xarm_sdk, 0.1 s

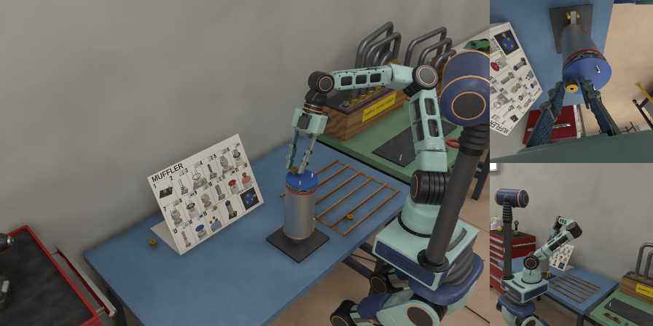R 393 227 316, -7 41 -91, -98 -17 -1, 33. Base. Camera -362 1169 1144, 60 -56 -57, -69 -73 0
arm.set_servo_cartesian([392.7, 227.0, 315.8, -179.5, 24.8, -79.9])
arm.set_gripper_position(203)
base.move(0.0, 0.0, 0.0)

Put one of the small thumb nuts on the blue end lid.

arm.set_servo_cartesian([392.7, 226.7, 315.8, -179.4, 24.6, -79.8])
arm.set_gripper_position(233)
base.move(-0.1, 0.0, 0.0)
